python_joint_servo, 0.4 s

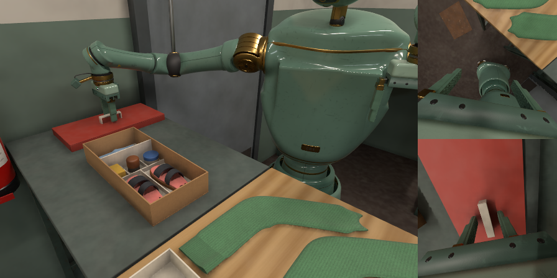R joints -22 71 59 82 122 -134 49, 326 -687 43, 0 0 -100, -41 -91 0, 45. L joints 136 46 -91 133 -97 111 -129, 370 161 183, 0 0 -100, 0 -100 0, 110. Torso joints 179. Base. Camera 1007 -47 414, -82 -32 -47, -36 93 0
right.servo_j([-0.392, 1.240, 1.021, 1.430, 2.128, -2.330, 0.855])
right.gripper.move(0.045)
left.servo_j([2.377, 0.808, -1.590, 2.317, -1.694, 1.938, -2.259])
left.gripper.move(0.110)
torso.move(0.179)
base.move(0.000, 0.000, 0.000)

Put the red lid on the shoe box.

right.servo_j([-0.392, 1.239, 1.022, 1.432, 2.127, -2.330, 0.855])
right.gripper.move(0.007)
